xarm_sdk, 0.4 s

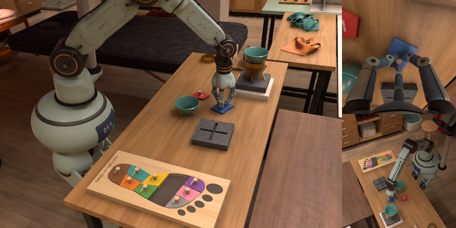R 514 188 877, 0 0 -100, 87 -50 0, 6, tips 0 -12 146, 10 5 146, -9 5 146. Base. Camera 661 -844 1570, -28 77 -58, 95 30 -7
arm.set_servo_cartesian([514.1, 188.1, 877.5, -179.9, 0.2, 59.9])
arm.set_gripper_position(36)
arm.move_thumb(0.0, -11.5, 145.5)
arm.move_index(10.0, 5.2, 145.8)
arm.move_middle(-9.3, 4.6, 145.6)
base.move(0.0, 0.0, 0.0)

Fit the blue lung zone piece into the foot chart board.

arm.set_servo_cartesian([514.2, 188.0, 900.0, -179.9, 0.1, 59.9])
arm.set_gripper_position(0)
arm.move_thumb(0.0, 2.3, 138.0)
arm.move_index(-8.5, -5.3, 133.2)
arm.move_middle(9.5, -6.0, 132.9)
